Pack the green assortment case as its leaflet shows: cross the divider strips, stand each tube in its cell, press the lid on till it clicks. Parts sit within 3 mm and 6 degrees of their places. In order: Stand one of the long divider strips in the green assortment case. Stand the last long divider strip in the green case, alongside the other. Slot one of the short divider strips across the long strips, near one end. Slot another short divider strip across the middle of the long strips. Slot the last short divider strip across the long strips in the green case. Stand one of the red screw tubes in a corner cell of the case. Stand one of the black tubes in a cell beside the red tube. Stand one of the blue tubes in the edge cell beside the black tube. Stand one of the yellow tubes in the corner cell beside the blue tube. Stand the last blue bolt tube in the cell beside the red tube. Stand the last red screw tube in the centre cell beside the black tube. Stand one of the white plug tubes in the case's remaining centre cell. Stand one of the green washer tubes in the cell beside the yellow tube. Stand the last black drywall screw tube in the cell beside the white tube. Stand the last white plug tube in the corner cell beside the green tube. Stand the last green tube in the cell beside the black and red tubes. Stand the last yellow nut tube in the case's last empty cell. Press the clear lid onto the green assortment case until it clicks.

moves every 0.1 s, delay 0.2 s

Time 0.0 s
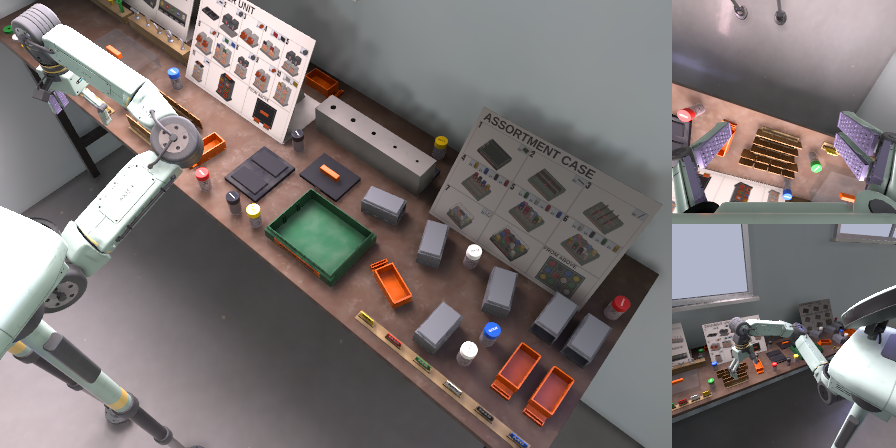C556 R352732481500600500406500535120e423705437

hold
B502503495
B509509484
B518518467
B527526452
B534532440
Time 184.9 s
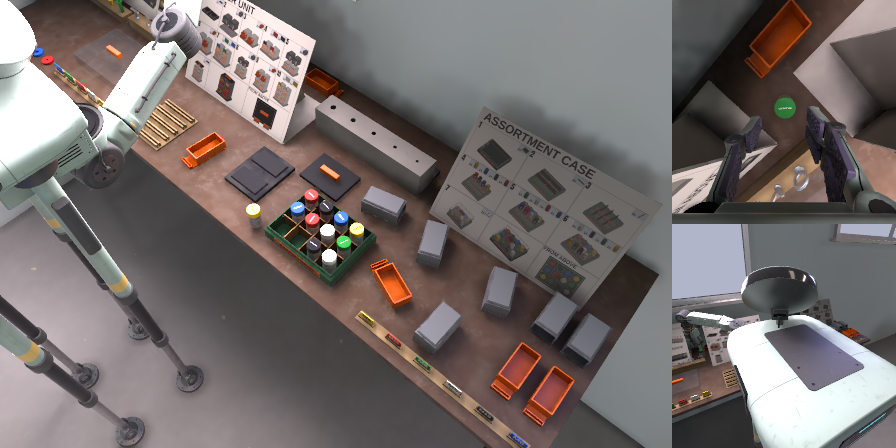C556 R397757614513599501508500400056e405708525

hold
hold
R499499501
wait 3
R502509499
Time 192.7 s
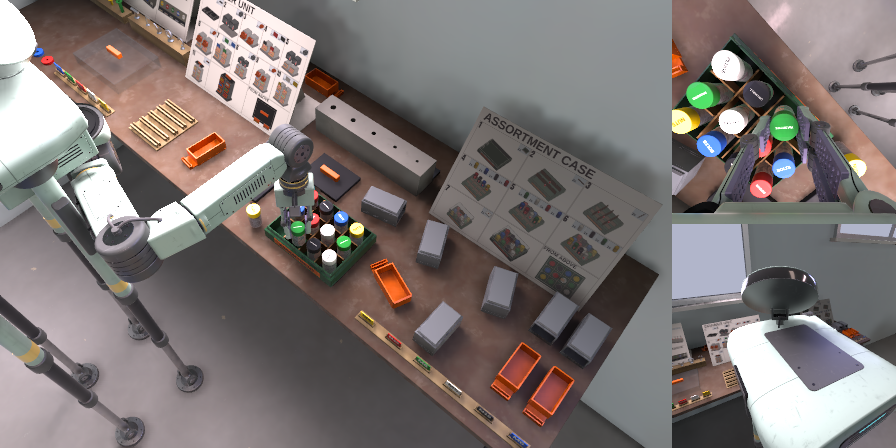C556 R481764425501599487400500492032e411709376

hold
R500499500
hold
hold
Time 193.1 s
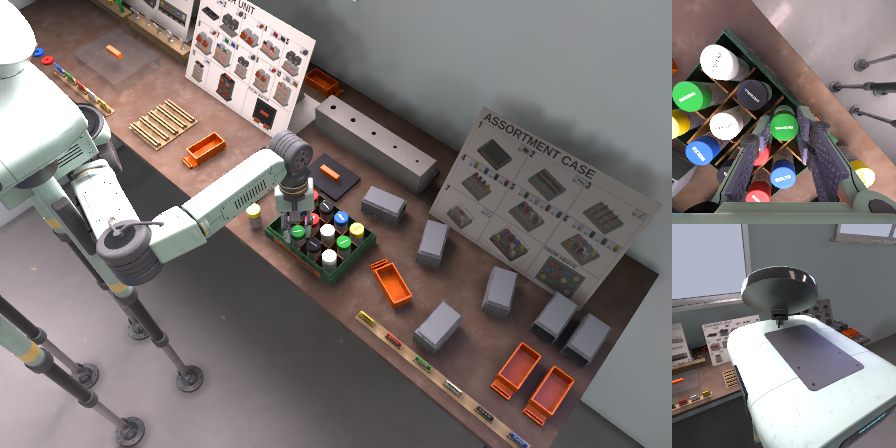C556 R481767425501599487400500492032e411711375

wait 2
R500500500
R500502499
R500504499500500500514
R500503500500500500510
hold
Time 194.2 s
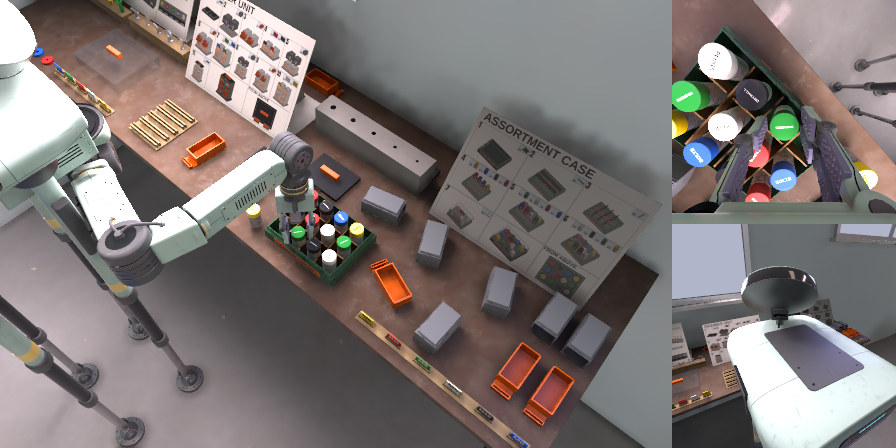C556 R481768425501599487400500492043e411712375

R500498500
R500496500
R500489500
R500482500501500500513
R498471501501497500500
R494465504502493500500e495490500
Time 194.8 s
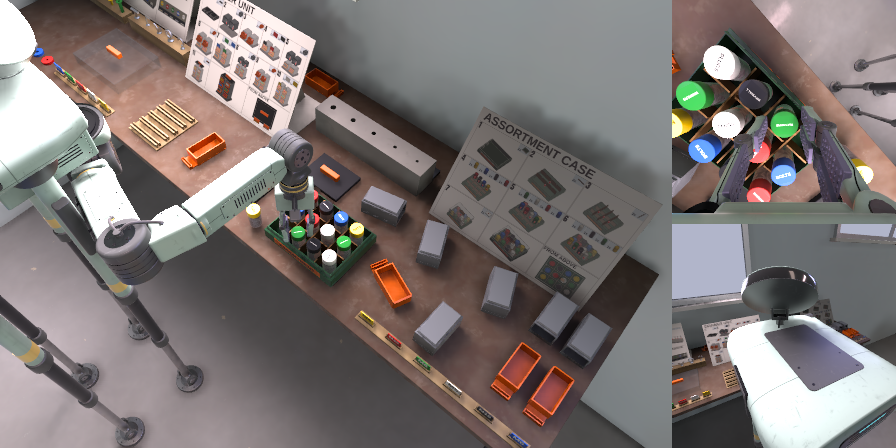C556 R481765425501599487400500492043e411711375

R482465511504488501500
R469471518505485501500
R457483525505485501500
R452496529505486502500
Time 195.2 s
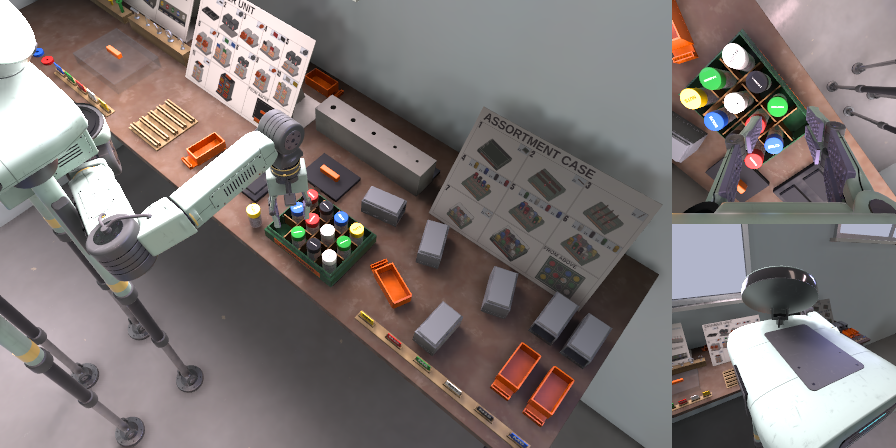C556 R476752428502600491402500480056e408707375

R456509527504487503500
R464517522504488503500
R476519515503491502500
R485517508502494502500
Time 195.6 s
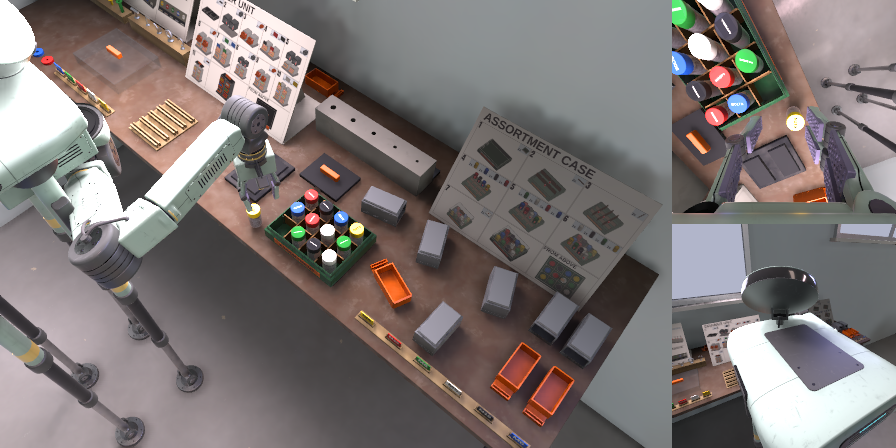C556 R458751438502600497408500461056e402707371

R493511503
R497505501501499501500
hold
hold
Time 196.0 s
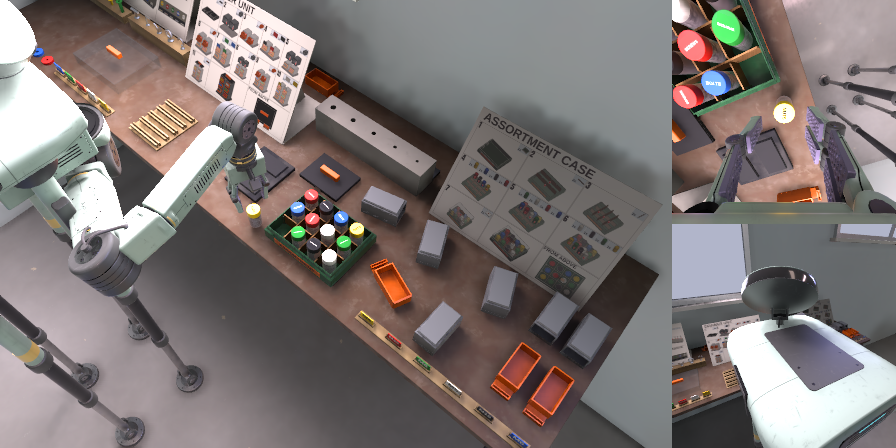C556 R452757441500600499411500454056e401711369

R500508500
R499517500e501511498
R499524500e500516496
R500525499500500500470
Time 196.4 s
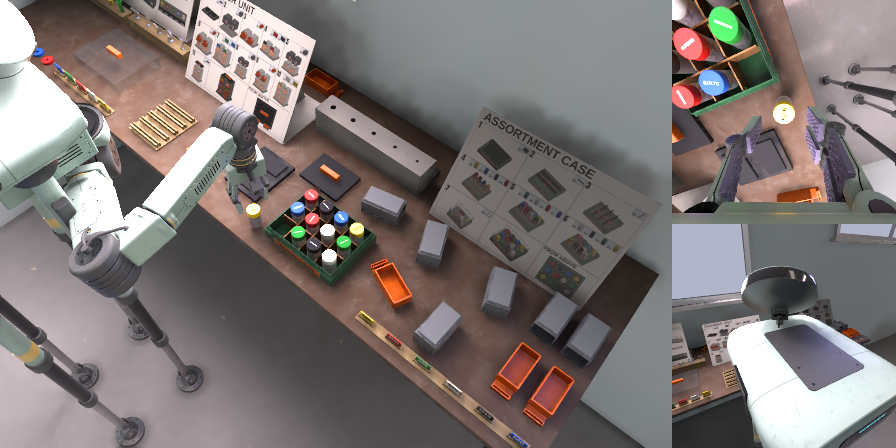C556 R452759441500600500411500454056e400712369

R500521499
R500515500
R500508501
hold
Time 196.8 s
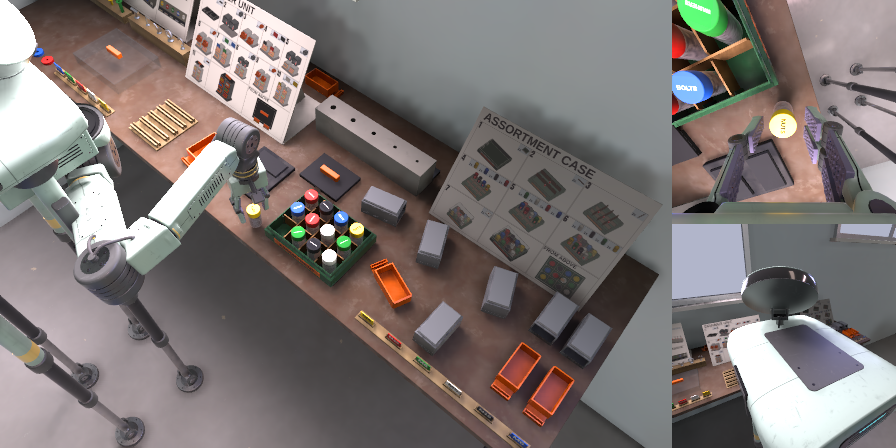C556 R452768441499600500411499454048e401718368

hold
hold
hold
R500498500
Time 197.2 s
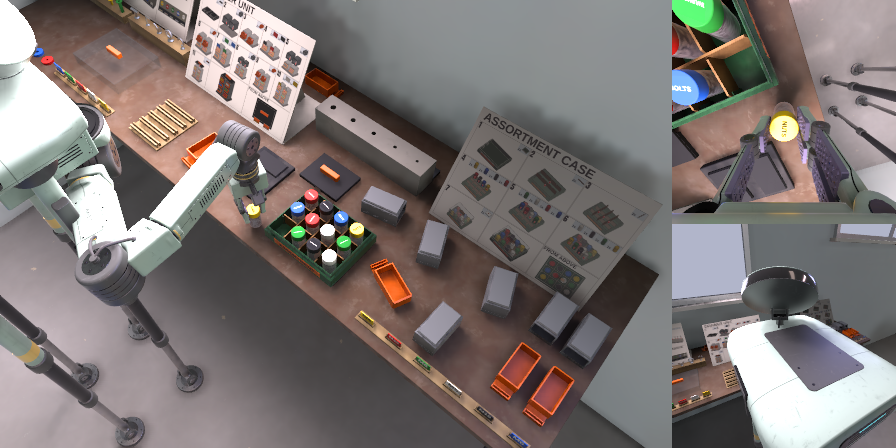C556 R452770441500600500411500454032e401719368

R500489500500500500504
R501478500
R501466500
R500459500e496474504
R500462500e495474504
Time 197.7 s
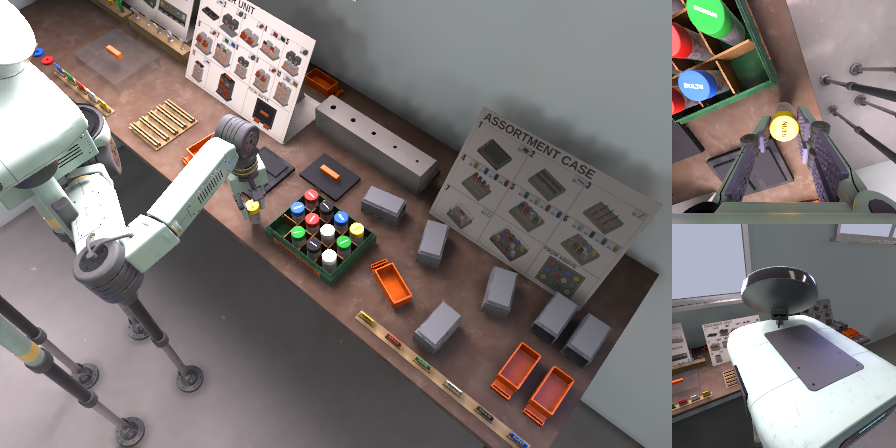C556 R452764441500600500411500454032e401716368

R500472499
R501485500500500500500
R500495500
hold
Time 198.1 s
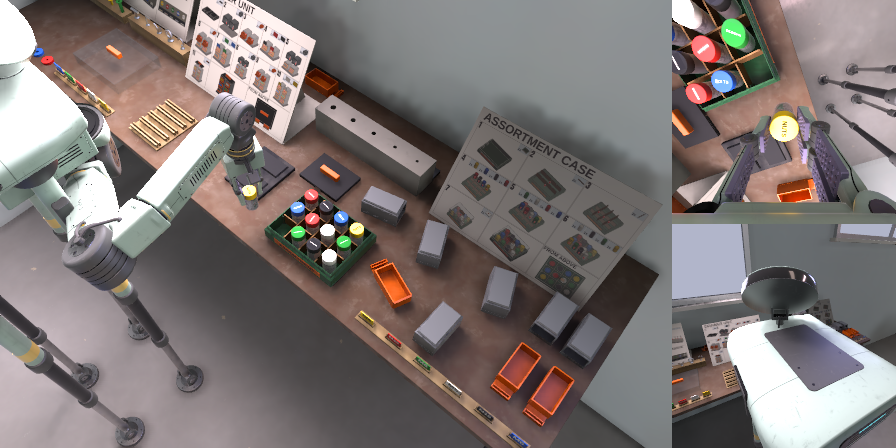C556 R452750441500600500411500454032e399707370

R500500500
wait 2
R506500497500504500500
R513501494500508500500
R522501490500513500500
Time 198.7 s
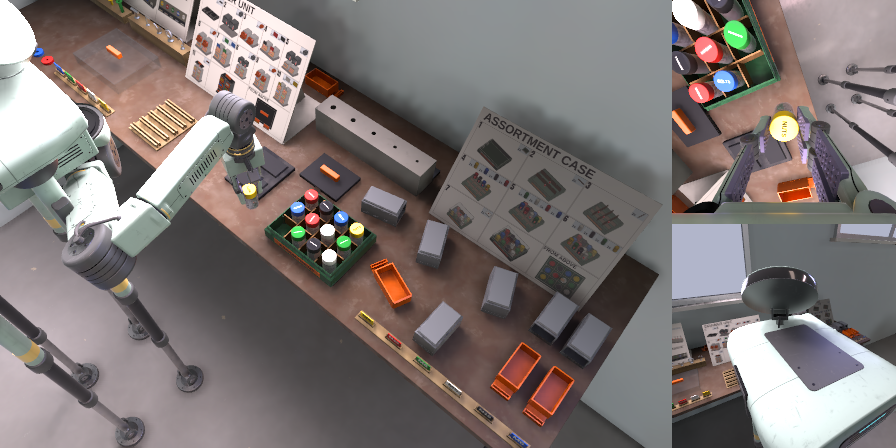C556 R452749441500600500411500455032e399706370

R529501487500517500500
R532501485500519499500
R530502485500518499500
R524501489500515499500
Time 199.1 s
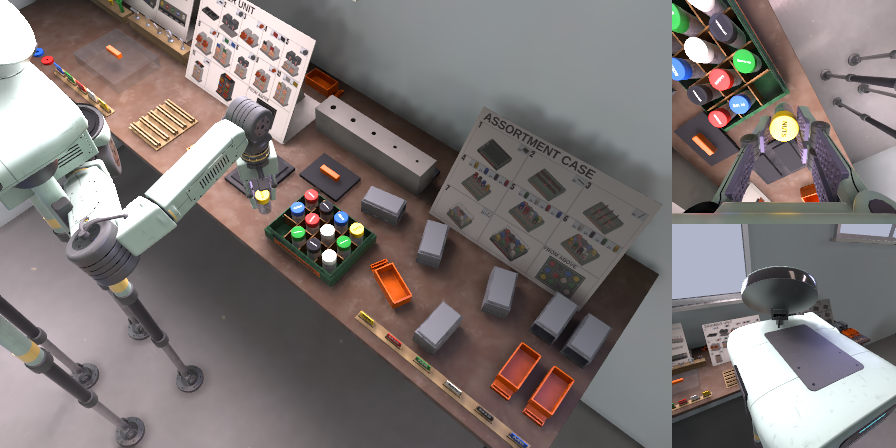C556 R462750437499600500404499473032e401705372

R517500492500510499500
R508500496499505499500
hold
R500499500500500500500
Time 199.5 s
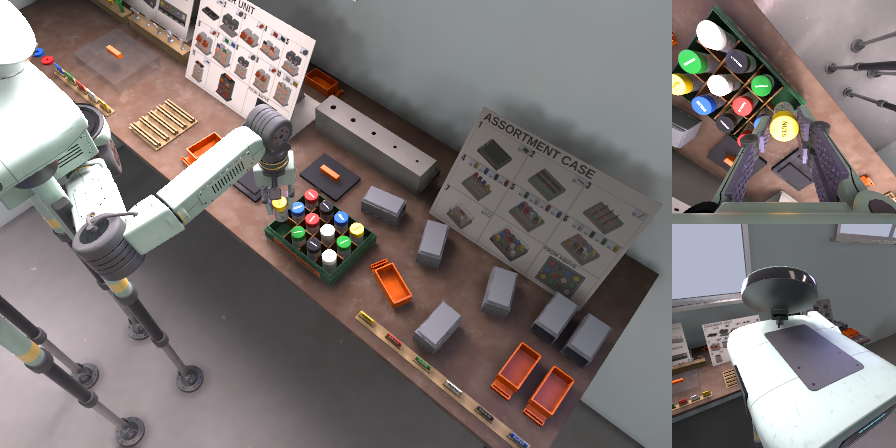C556 R471750433500600500400500491032e404704374

hold
hold
R500510501
R500521501
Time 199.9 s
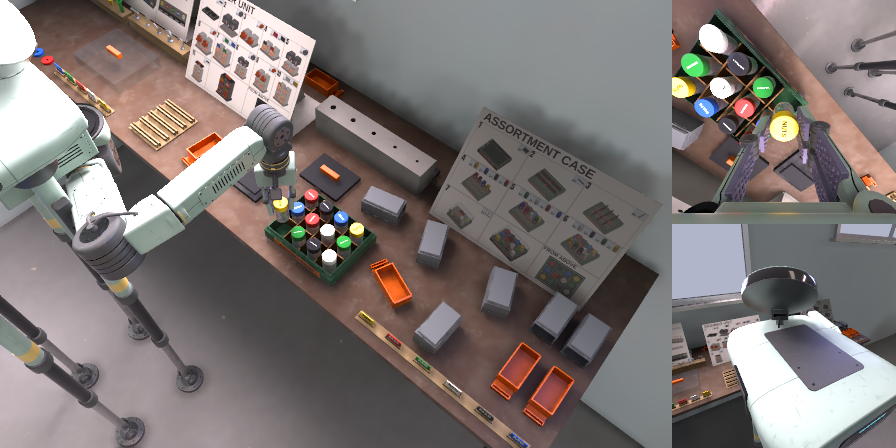C556 R471750433500600500400500492032e404704374

R500531500
R501533500
R500530500
R500522500
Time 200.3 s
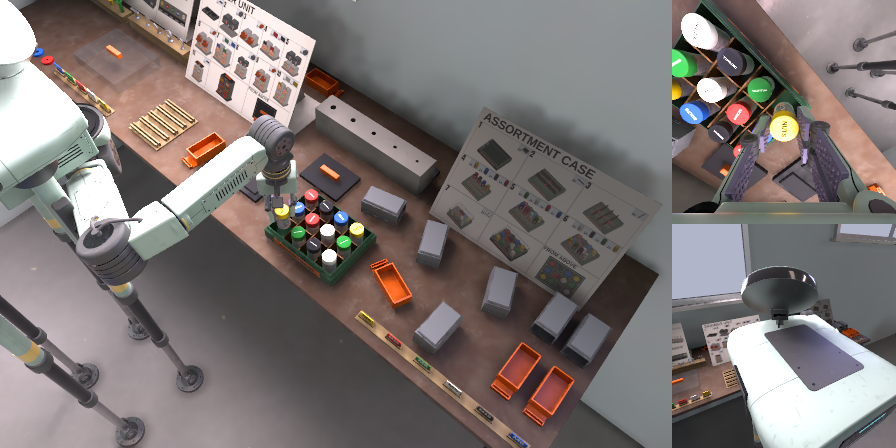C556 R471760433500600500400500492032e405707373

R500512499
hold
R500500500
hold
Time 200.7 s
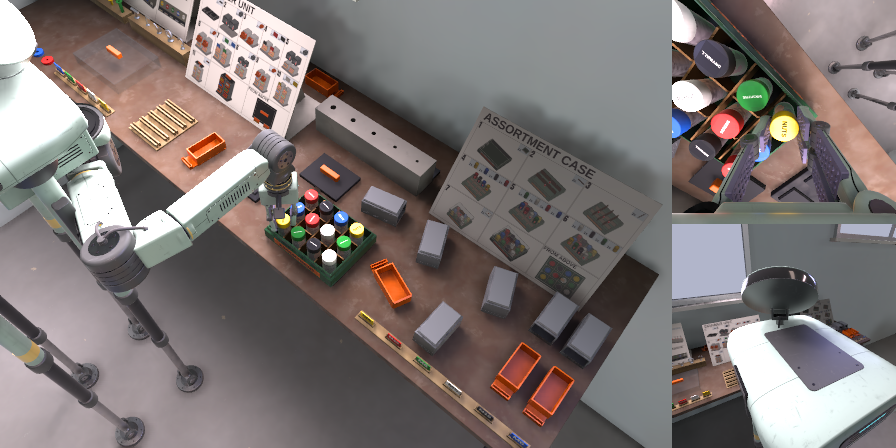C556 R472767433500600500400500492032e405711372

hold
R499499500
R499500500
R499501499
R499503499500500500515
R500503500500500500510
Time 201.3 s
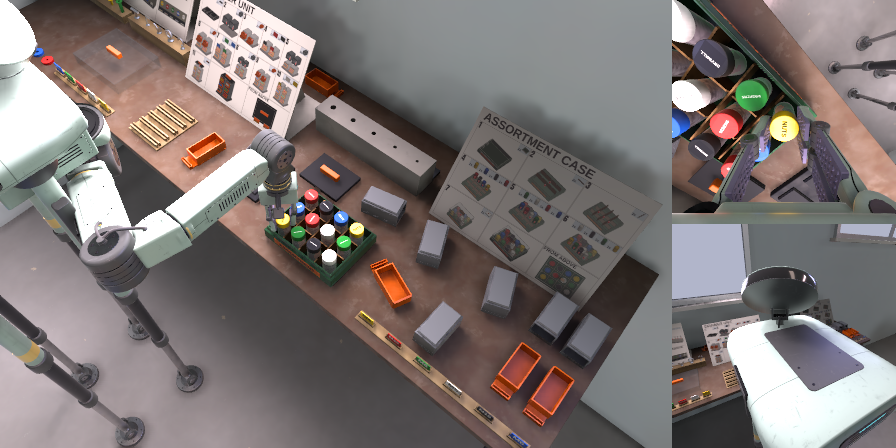C556 R471767433500600500400500492032e405711372

Re502504500
R500500500
hold
hold
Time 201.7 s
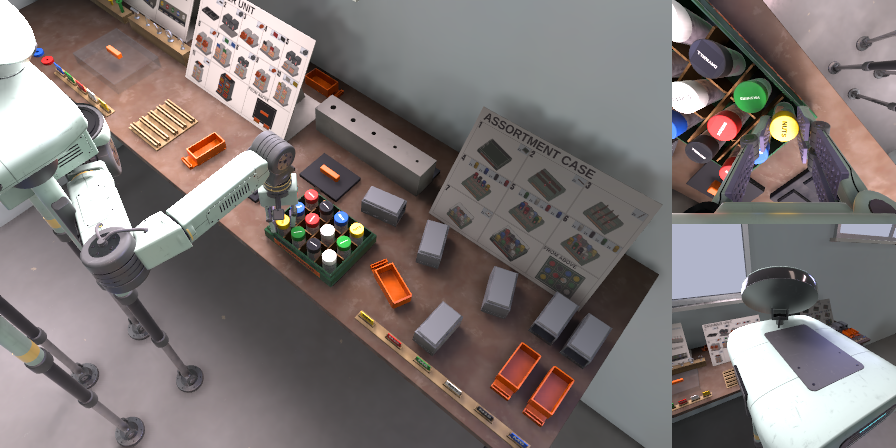C556 R471768433500600500400500492033e405712371

hold
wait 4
R500498500
R500495500
R499487500
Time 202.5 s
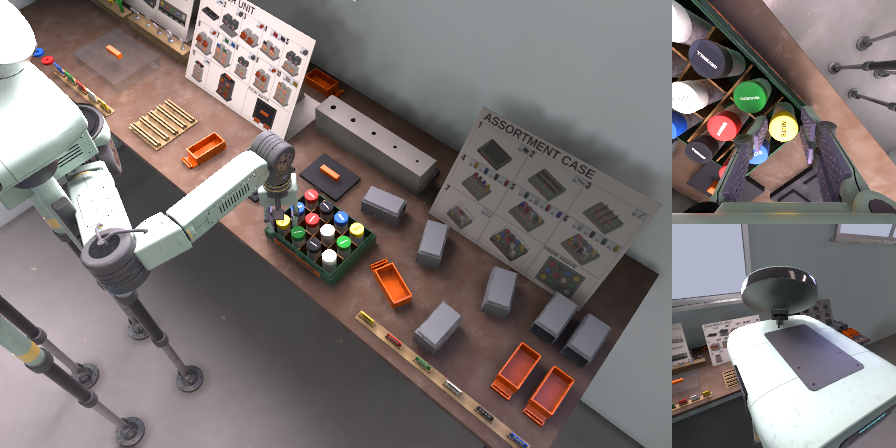C556 R471768433500600500400500492042e405712371

R499479501500499500491
R498470502500492500500
R495465505500483500500
R487467515500475500500
